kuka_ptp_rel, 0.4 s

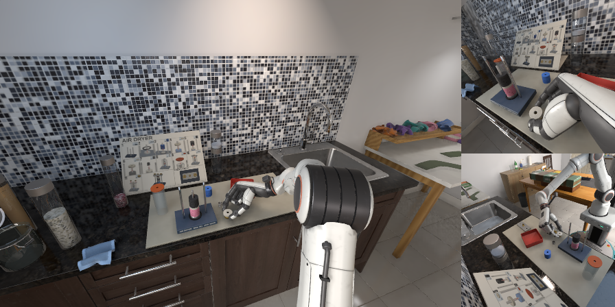R joints 25 26 101 41 80 -83, 618 5 31, -22 68 -70, 95 31 0, 19, tips 21 38 176, 22 93 178, 10 63 95, -14 59 84, -31 57 76. Torso joints 430. Camera 31 135 618, 86 -20 -46, -23 -97 0

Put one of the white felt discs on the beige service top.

PTP_REL {A1 0.10, A2 0.44, A3 0.12, A4 0.25, A5 -0.23, A6 -0.50}
GRIP(4.0)
